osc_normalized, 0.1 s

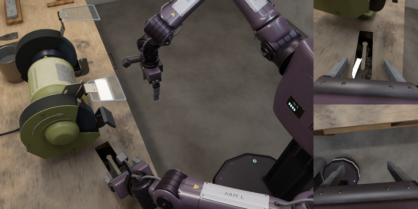R 463 -404 41, 0 0 -100, 0 -100 0, 110. L 669 -108 24, 18 -71 -68, -97 -25 0, 92. Camera 702 280 796, -23 -60 -77, -93 36 0

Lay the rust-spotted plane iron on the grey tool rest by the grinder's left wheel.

[0.000, 0.000, 0.000, 0.000, 0.000, 0.000, -1.00, 0.002, 0.000, 0.008, 0.005, -0.001, -0.013, -0.67]
